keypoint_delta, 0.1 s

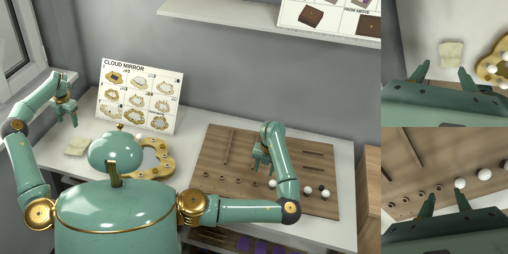R 318 1070 996, -1 100 0, 93 0 -38, 47. L -518 1022 1226, 1 100 0, 92 0 -40, 70. Base. Camera 1163, 1 65 76, 100 -2 0

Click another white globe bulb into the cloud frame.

R534510486498501500506500497 L500500501 B500500500
